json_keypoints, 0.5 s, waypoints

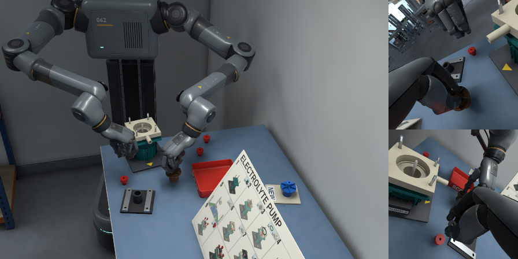R 565 51 118, -1 0 -100, -3 100 0, 10, tips 17 33 123, 25 58 125, 6 59 125, -14 43 57. L 587 216 85, -1 0 -100, -55 83 1, 8, tips 16 -34 123, 24 -57 125, 6 -59 124, -14 -42 56. Base. Camera 1760 263 1066, -82 1 -58, 0 100 2
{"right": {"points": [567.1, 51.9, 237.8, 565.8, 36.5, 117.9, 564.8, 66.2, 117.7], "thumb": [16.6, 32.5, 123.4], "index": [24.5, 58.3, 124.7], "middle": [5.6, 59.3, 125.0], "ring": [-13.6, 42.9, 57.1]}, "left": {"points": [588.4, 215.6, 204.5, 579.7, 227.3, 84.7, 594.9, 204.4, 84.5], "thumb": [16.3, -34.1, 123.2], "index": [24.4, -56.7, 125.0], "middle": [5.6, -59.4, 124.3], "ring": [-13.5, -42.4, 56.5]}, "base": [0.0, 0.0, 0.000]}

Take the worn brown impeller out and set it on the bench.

{"right": {"points": [566.9, 51.8, 238.0, 565.4, 41.3, 118.1, 564.7, 61.2, 118.0], "thumb": [16.9, 39.0, 122.2], "index": [24.5, 56.0, 124.1], "middle": [5.6, 54.2, 123.0], "ring": [-13.6, 42.9, 57.2]}, "left": {"points": [588.0, 215.0, 178.5, 581.2, 223.9, 58.6, 592.4, 207.3, 58.4], "thumb": [18.9, -51.2, 118.0], "index": [23.4, -47.6, 121.3], "middle": [5.6, -51.2, 121.1], "ring": [-13.5, -43.3, 56.5]}}
